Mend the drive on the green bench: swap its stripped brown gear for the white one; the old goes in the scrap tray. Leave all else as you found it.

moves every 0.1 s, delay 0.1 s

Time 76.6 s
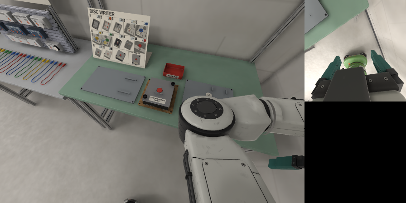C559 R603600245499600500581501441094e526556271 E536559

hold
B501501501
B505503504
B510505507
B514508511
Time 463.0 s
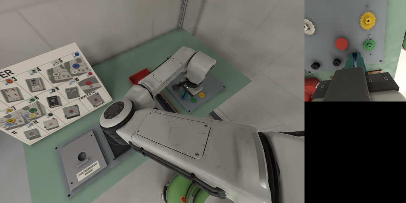C564 R543631323500600500555500416012e479567270 E466564

hold
hold
hold
hold
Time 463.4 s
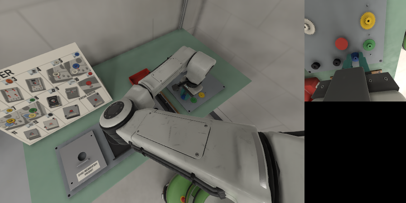C564 R543631323500600500555500416023e479567270 E466564

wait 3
R500495500
R500490500
R500482500
R499477499500500501503
R495474494
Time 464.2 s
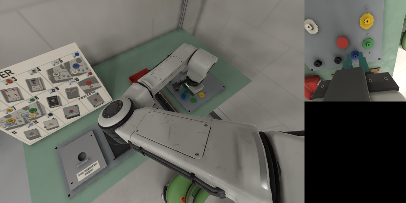C564 R543627323500600500555500416023e479566271 E466564

R489475487500500500500
R478482478500500500497
R470492470500500500500
R467498466
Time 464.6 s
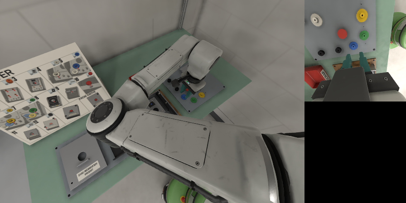C564 R538617318499600501555501416026e474561266 E466564

R468499465
R468500465
R467501464
R468500465e494480445
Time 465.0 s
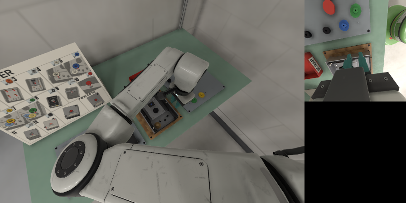C564 R525617303499600501555501416022e468556243 E466564

R469499467
R471499471
R474500474
R480504479
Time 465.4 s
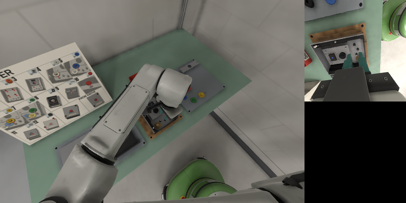C564 R512617290499600501555501416022e466548221 E466564

R486509484
R492513491
R497514497
R500512500
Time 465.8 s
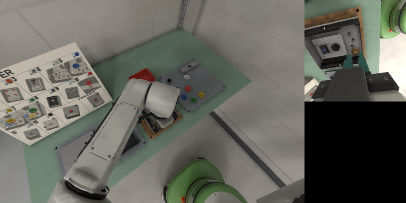C564 R505620283499600501555501416022e469546210 E466564

R501508500
hold
R500501500
hold
